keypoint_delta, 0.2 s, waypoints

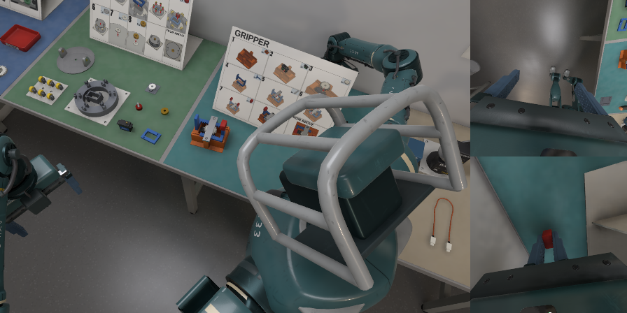R 378 1010 874, 1 100 -1, -45 0 -89, 16. L -332 654 238, 1 100 -1, 69 0 73, 110. Base. Camera 1040, 4 87 48, 100 -4 0

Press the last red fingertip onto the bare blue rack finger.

R482455491493499485508499513 L500500499500501501499501502 B500500500
